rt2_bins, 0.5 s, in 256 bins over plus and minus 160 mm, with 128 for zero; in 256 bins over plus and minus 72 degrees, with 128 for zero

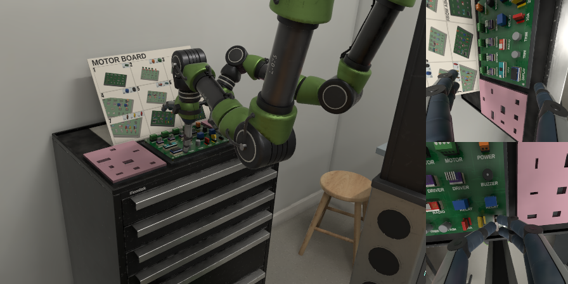R 530 -99 58, -1 -4 -100, -13 -99 4, 1, tips 0 -10 145, 12 8 147, -12 9 146. L 549 87 110, 60 -19 -78, -75 19 -63, 126, tips 0 75 146, 12 -74 147, -12 -74 147. Base. Camera -286 844 593, 61 -67 -43, -73 -68 3

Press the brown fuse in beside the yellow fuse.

0 128 128 128 128 128 128 255 128 128 128 128 128 128 128 128 128 134 178 139 103 163 199 0 128 128 128 128 128 128 128 128 128 128 128 128
